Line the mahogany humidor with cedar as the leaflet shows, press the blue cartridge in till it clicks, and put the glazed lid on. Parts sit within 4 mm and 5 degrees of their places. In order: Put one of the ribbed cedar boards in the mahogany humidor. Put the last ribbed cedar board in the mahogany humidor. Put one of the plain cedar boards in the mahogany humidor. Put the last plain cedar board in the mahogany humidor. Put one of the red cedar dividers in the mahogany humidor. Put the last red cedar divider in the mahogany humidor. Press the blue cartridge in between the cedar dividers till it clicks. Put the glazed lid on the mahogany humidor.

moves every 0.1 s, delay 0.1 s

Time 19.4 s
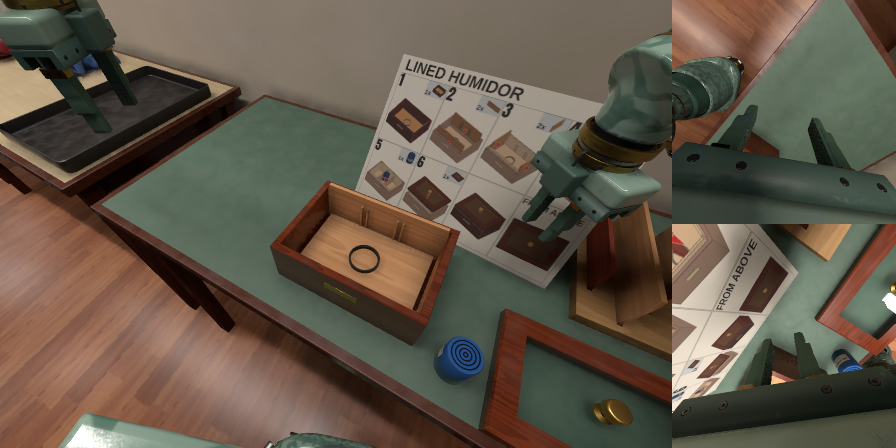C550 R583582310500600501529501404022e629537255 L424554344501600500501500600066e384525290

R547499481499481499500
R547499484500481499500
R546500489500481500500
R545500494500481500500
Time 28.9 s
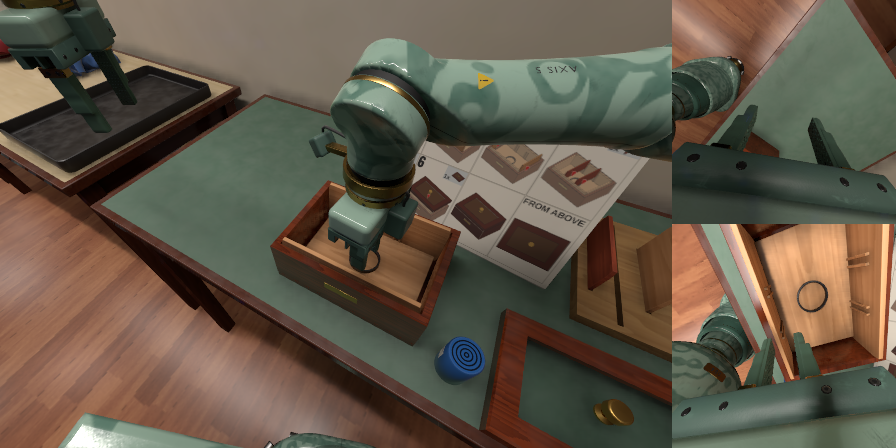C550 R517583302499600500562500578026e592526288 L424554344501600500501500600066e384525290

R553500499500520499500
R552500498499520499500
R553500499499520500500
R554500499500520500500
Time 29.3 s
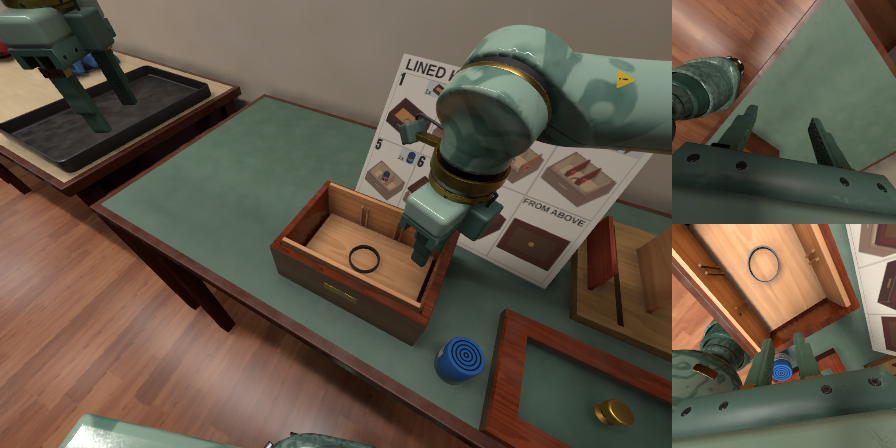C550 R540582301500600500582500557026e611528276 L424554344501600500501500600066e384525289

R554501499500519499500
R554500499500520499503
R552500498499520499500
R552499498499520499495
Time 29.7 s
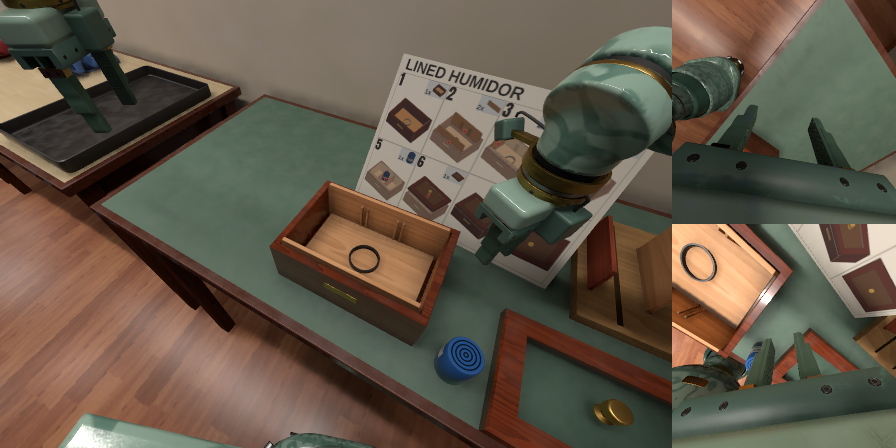C550 R562582301499600500595501531029e625530260 L424554344501600500501500600066e384525289

R552499499500519499500
R553499499500519499500
R553499499500520499500
R554499500500520500500
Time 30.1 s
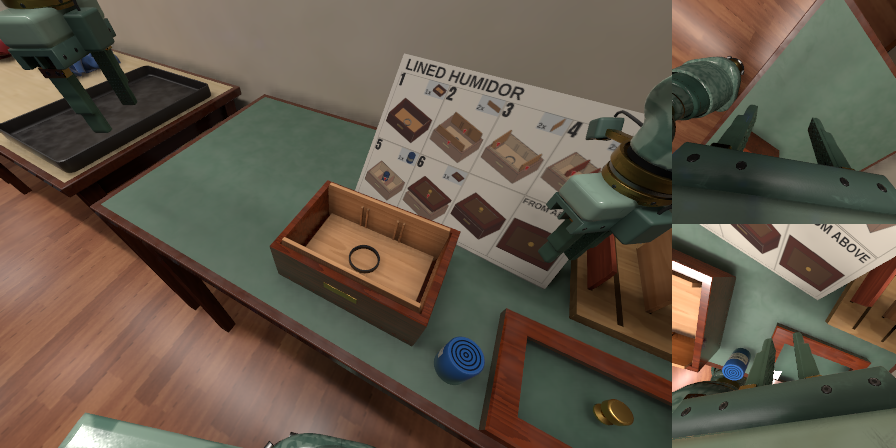C550 R584582300500600500600500503024e633532245 L424554344501600500501500600066e384525289

R556500501500520500500
R555500501500519499500
R556500503500519499500
R556500506500517499500
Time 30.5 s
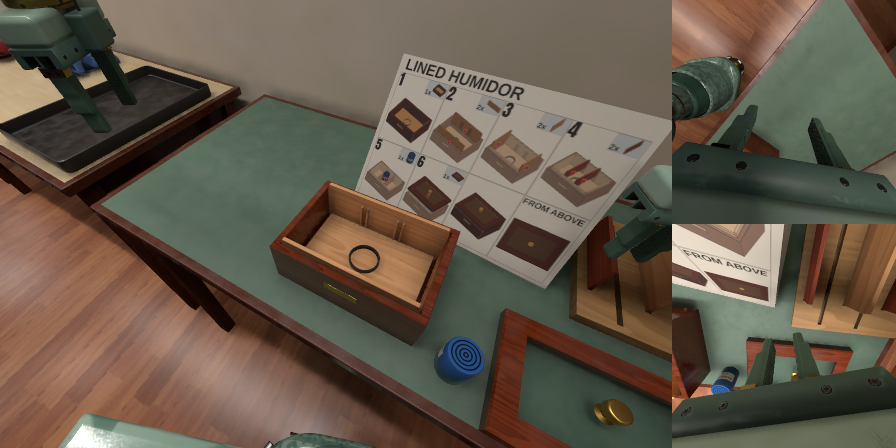C550 R607582300499600500597501475024e637533233 L424554344501600500501500600066e384525289

R556500510500515499500
R556500513500513499505
R554501515500511499500
R543506513500508499497
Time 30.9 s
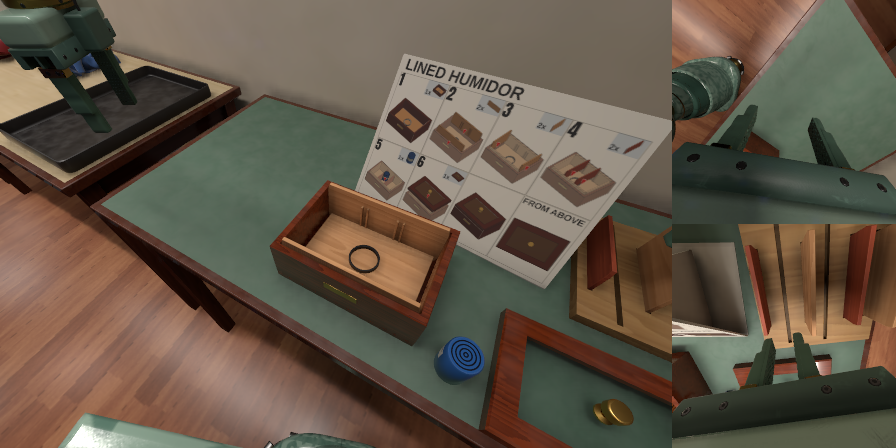C550 R631582305499600500589501455029e637534233 L424554344500600500501500600066e384525289

R527513509500504499500
R513514505500502499500
R504508501500501499507
hold
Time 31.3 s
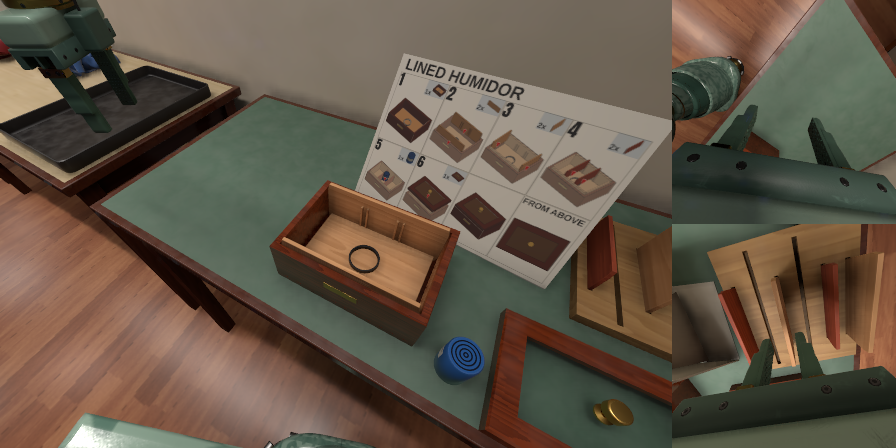C550 R641587308500600500586500449029e636535236 L424554344500600500501500600066e384525289

hold
R500499500
hold
hold
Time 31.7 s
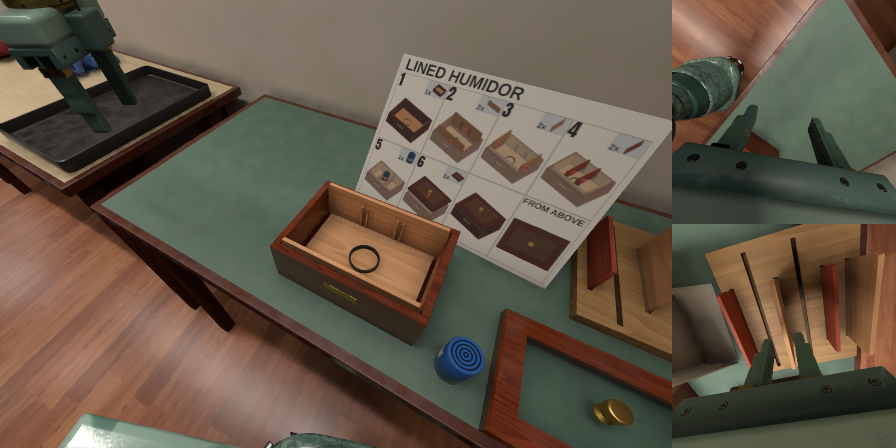C550 R642587308500600500586500449026e636535236 L424554344500600500501500600066e384525289

hold
hold
R500509499
R500519498
R500523498e501505498
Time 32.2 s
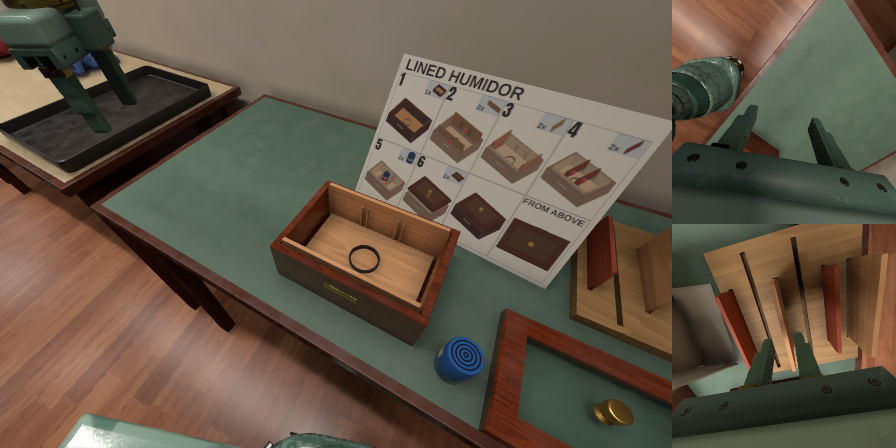C550 R642591308500600500586500449026e637536236 L424554344500600500501500600066e384525290

R500520499e500503499 Le501497499
R500512500
hold
hold
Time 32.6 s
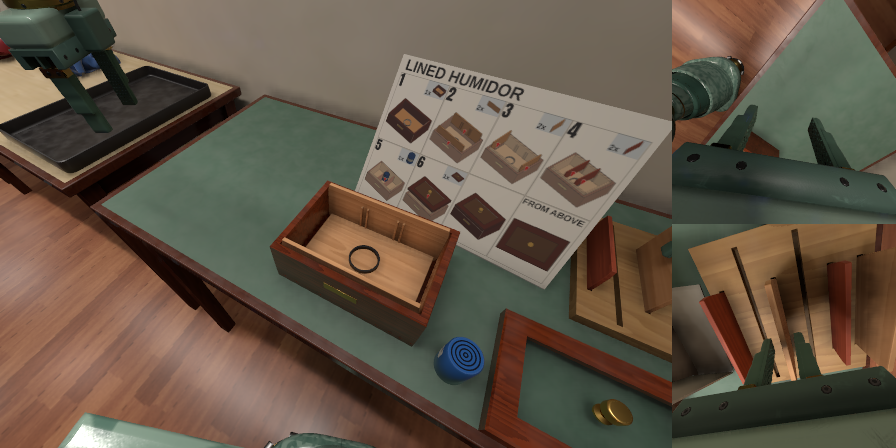C550 R642597308500600500586500449026e636538236 L424554344500600500501500600066e384525289

R500500500500500500474
hold
R500499499
hold
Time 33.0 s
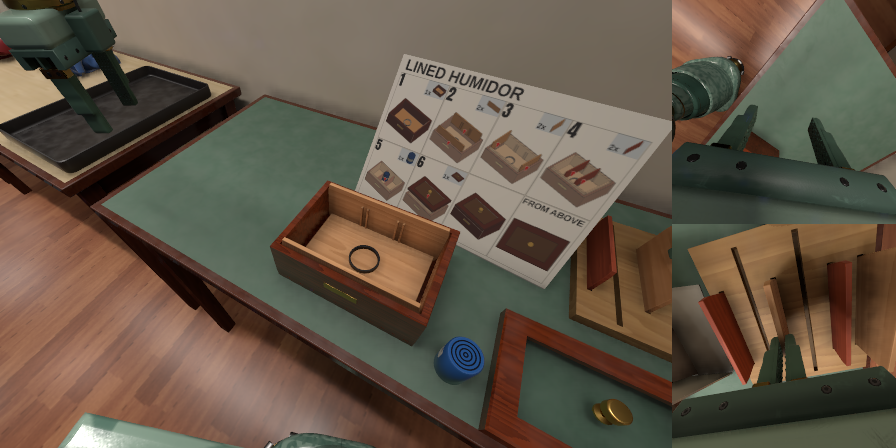C550 R642597308500600500586500449006e636538236 L424554344500600500501500600066e384525289

R500498500
R500489500
R500477499
R499462498
R496452498
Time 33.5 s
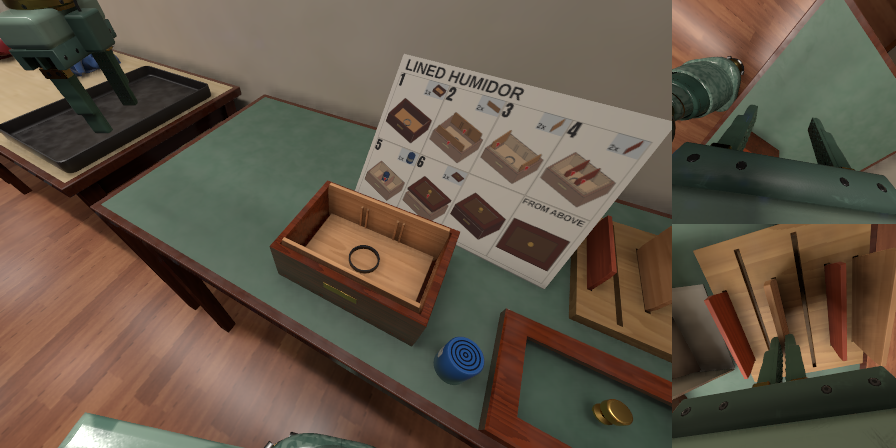C550 R642590307500600500586500449006e636535235 L424554344500600500501500600066e384525289

R489448496
R479452492
R467461487
R457473482
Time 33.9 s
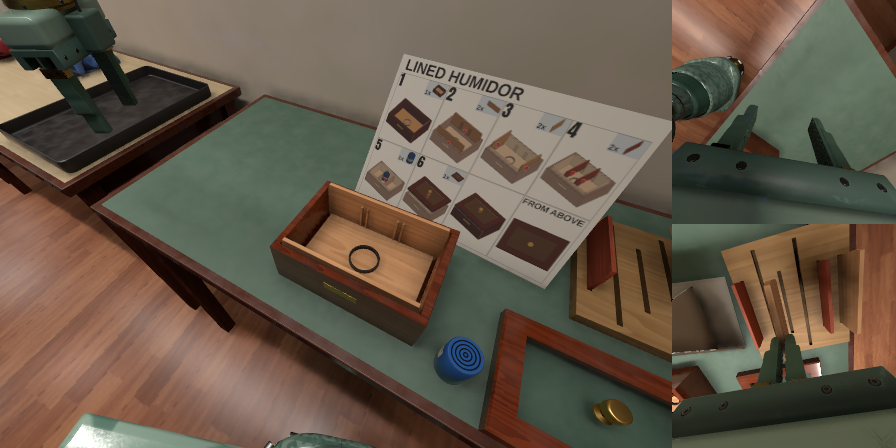C550 R635570305500600500586500449006e636529234 L424554344500600500501500600066e384525289

R451485480
R448494480
R447498483
R446499486
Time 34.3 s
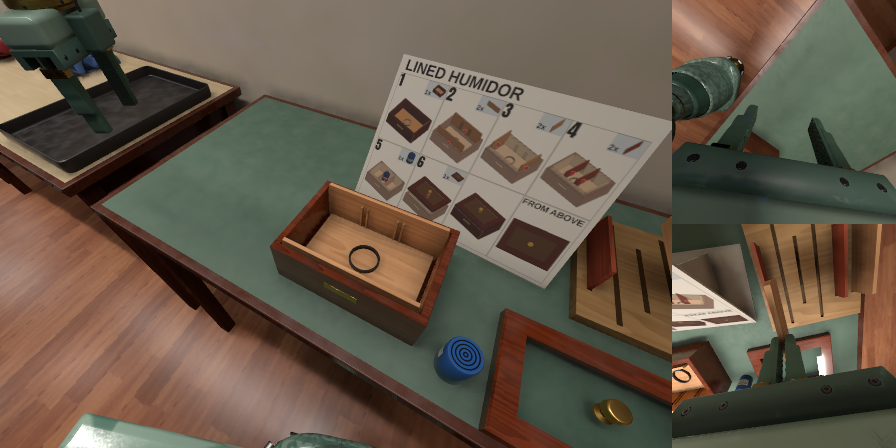C550 R615564298501600500586499449006e637528232 L424554344500600500501500600066e384525289

R445500490500499501500
R444500494e493495523
R443500497e490493530
R443500501e486493535
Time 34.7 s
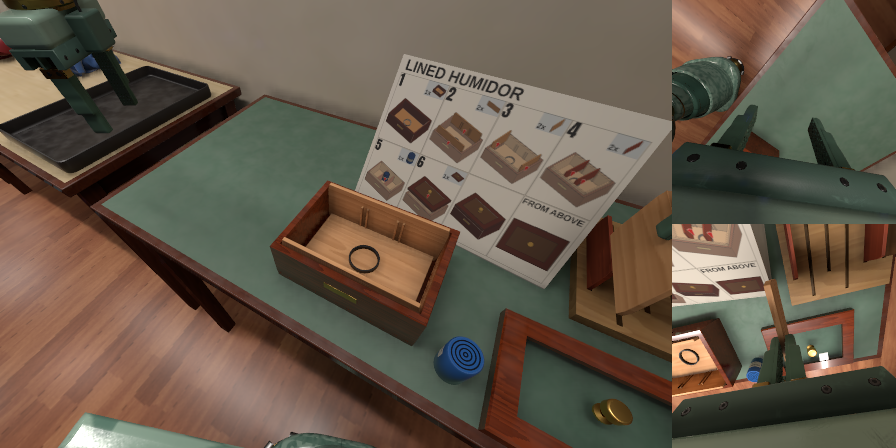C550 R592564295501600500586500450006e634527241 L424554344500600500501500600066e384525289

R443500505500500502500e482495540
R443500509 L500499500
R445500512
R445500514
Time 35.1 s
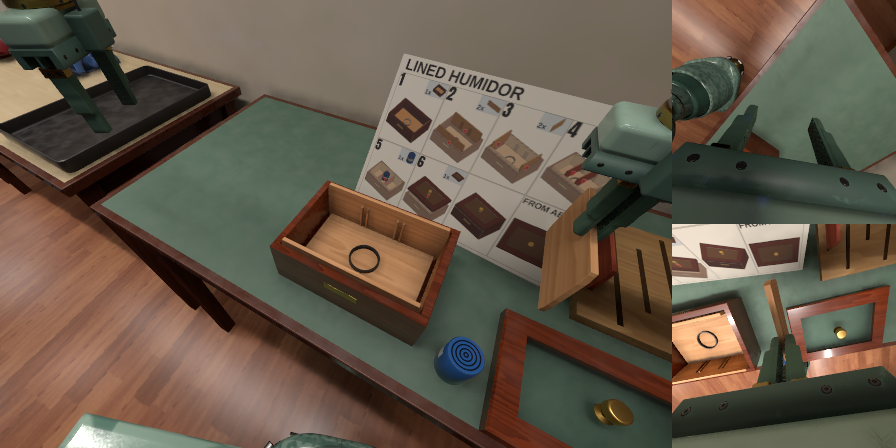C550 R568564298500600500586500450006e624524259 L424554344500600500501500600066e384524289

R446501517
R446501519501500501500
R447500521501500502500
R448499523
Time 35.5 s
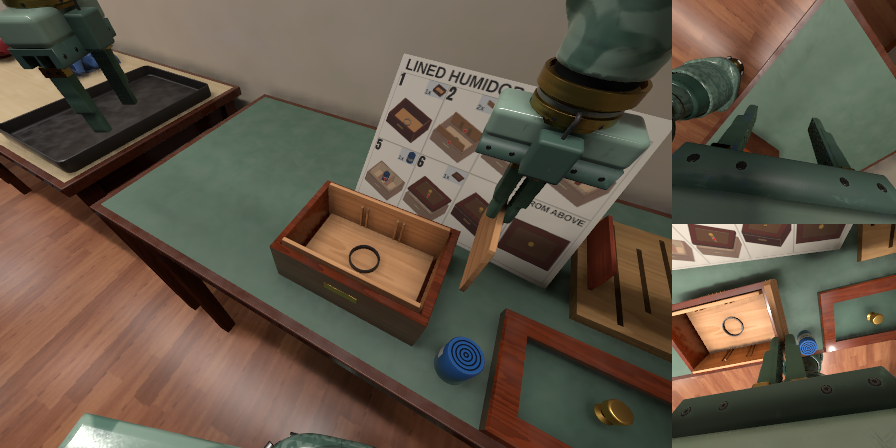C550 R546564306500600500586501450006e608523277 L424554344500600500501500600066e384524289

R448500524
R449500524501500501500
R448500524
R448499524
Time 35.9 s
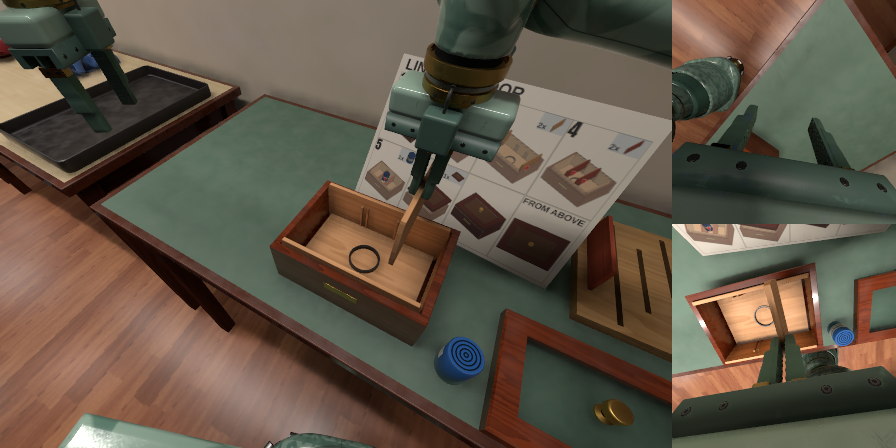C550 R525564316498600500586502450006e588521288 L424554344500600500501500600066e384524289

R448500524502500502500
R449500523
R451502522
R454504521
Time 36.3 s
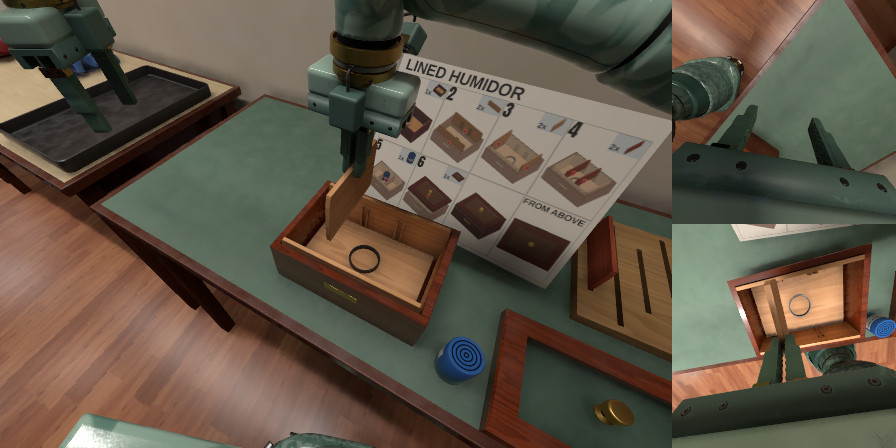C550 R504564326497600501586503450006e565520293 L424554344500600500501500600066e384524289

R468511514
R483516507
R494513503
hold
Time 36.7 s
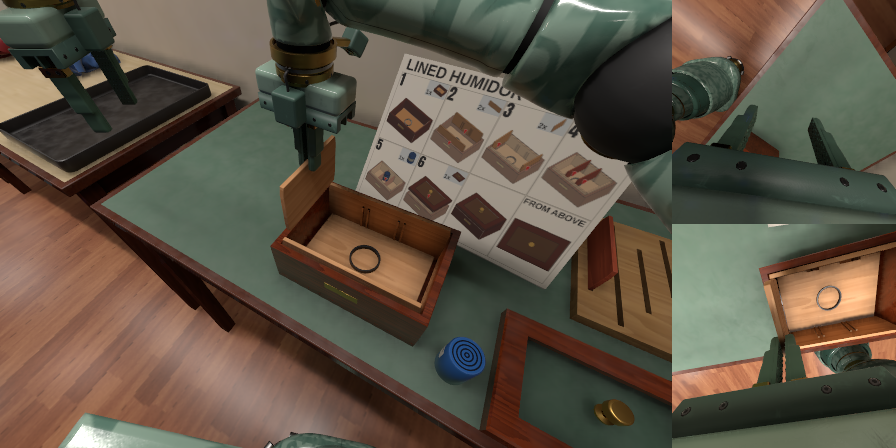C550 R492569332497600502586504450006e555523293 L424554344500600500501500600066e384525289

hold
hold
hold
R500502499500501501500
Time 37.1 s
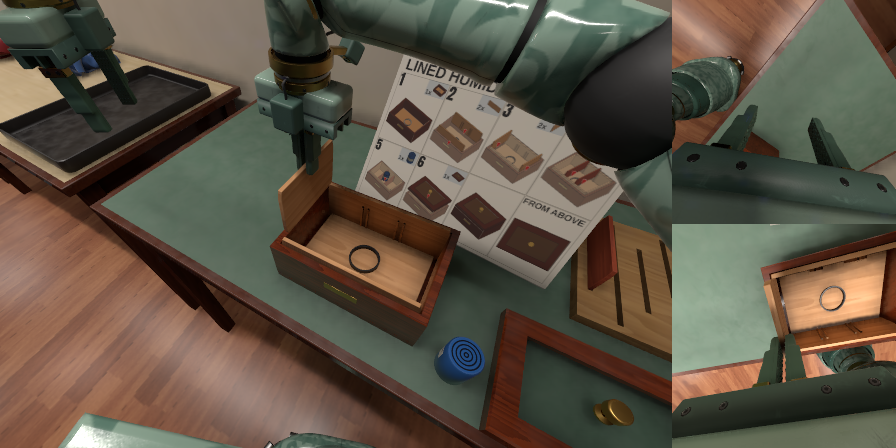C550 R492570332497600502586504450006e555524293 L424554344501600500501500600066e384525289

R499505500
R499509500
R499514500
R499520500
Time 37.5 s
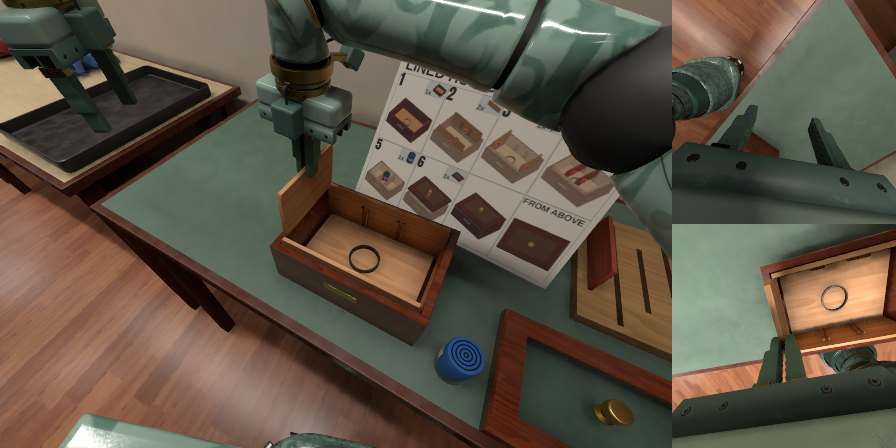C550 R492573332496600502586505449006e556526294 L424554344501600500501500600066e384525289

R499525500
R499529500
R499530500
R499526500500500500500
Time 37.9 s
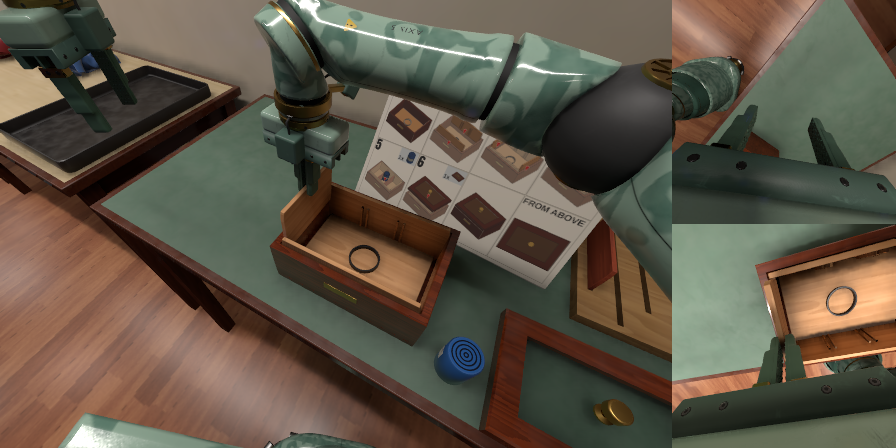C550 R491584332496600502586504449006e556534295 L424554344500600500501500600066e384525289

R499519500
R499514500500500499500
R498513500
R498512500499500499500
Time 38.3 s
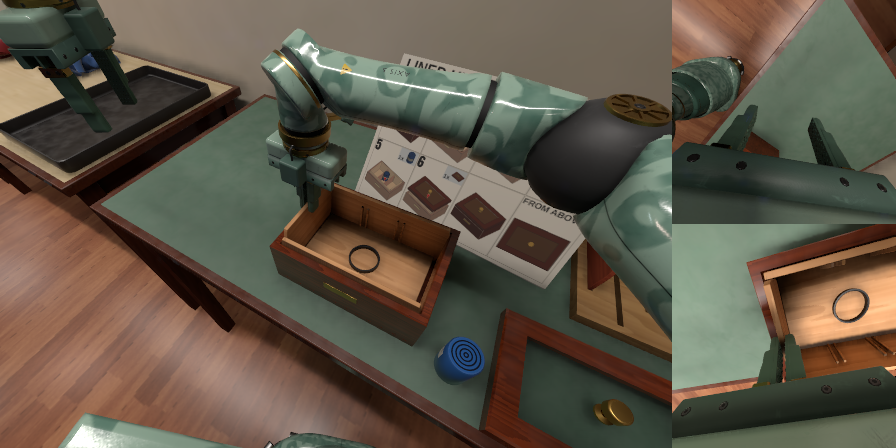C550 R491592333497600501586503449006e554538295 L424554344500600500501500600066e384525289

R499510501499500498500
R499506500
hold
hold
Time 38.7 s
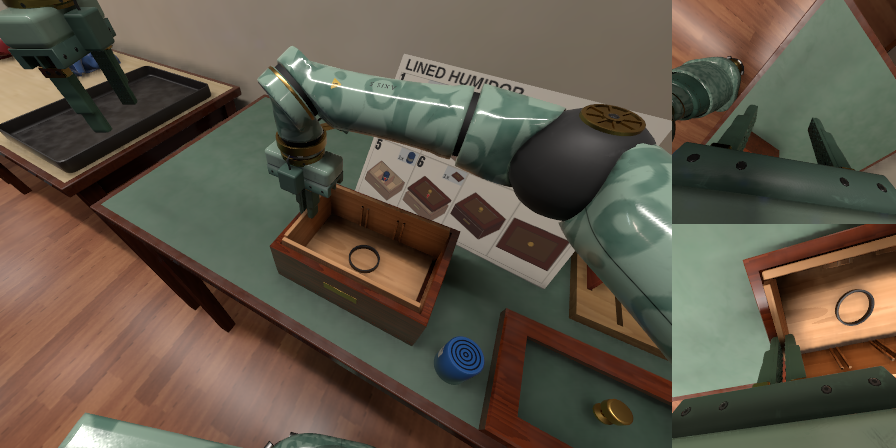C550 R491595333499600501586501449006e553539295 L424554344500600500501500600066e384525290

R500503500499500500520
hold
hold
hold
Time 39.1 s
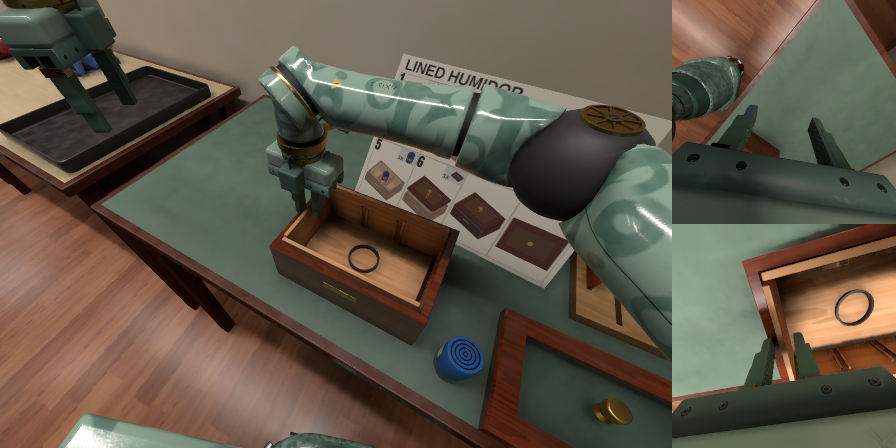C550 R491595333499600500586501449025e553539295 L424554344500600500501500600066e384525290

R499502499
R499493499e499500500
R502482499
R513470497
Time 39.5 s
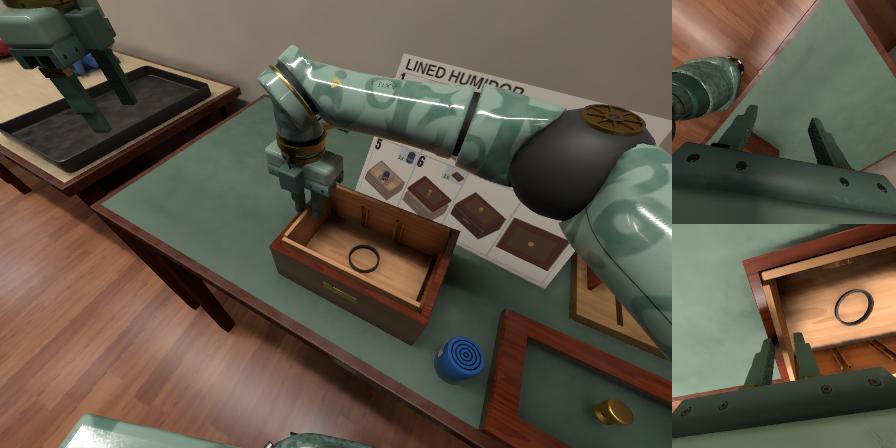C550 R491593333499600500586501449026e553538295 L424554344500600500501500600066e384524289

R526466493500500499500
R540476490
R549490488
R554498487
